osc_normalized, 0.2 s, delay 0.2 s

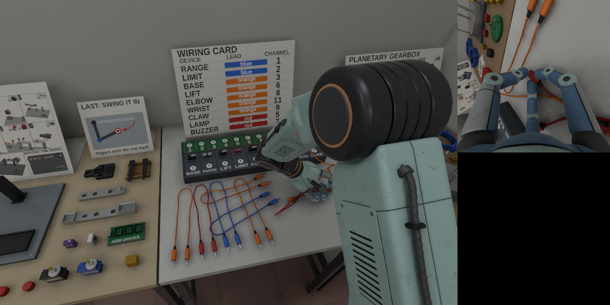R 401 -181 14, -16 -75 -64, 15 63 -76, 13, tips 0 -19 147, 12 3 145, -12 3 145. Base. Camera 63 195 598, 68 -13 -72, -19 -98 0

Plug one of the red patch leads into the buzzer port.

[0.002, 0.000, 0.058, 0.019, -0.009, -0.022, 1.00, 0.000, 0.000, 0.000, 0.000, 0.000, 0.000, 0.000, 0.000, 0.000, 0.000, 0.000, 0.000]
